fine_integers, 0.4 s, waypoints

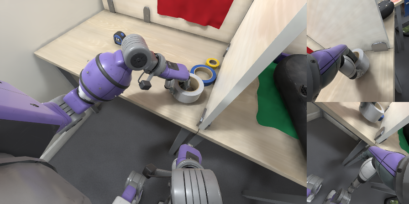R 248 -18 -28, -23 0 -97, 97 0 -23, 96, tips 15 -12 123, 21 106 124, 4 106 125, -13 107 122. L 470 88 56, 10 -13 -99, -63 76 -17, 15, tips 16 -31 124, 20 -63 126, 4 -58 124, -12 -60 122. Camera 176 33 434, 46 25 -85, 48 -88 0
24843,-1840,-2830,-20967,-21003,2455,9600,1496,-1197,12309,2111,10567,12423,395,10621,12529,-1255,10671,12162,47018,8848,5585,-10425,28946,-2411,1462,1592,-3076,12356,2020,-6294,12603,444,-5782,12390,-1237,-5993,12184

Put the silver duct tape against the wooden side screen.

24828,-1850,-2840,-20960,-21000,2452,9600,1493,-1193,12310,2113,10562,12425,393,10616,12531,-1256,10666,12164,47278,7054,4976,-10412,28894,-2515,28,1861,-6246,10964,1981,-3985,11696,448,-5233,12137,-1232,-5479,11975
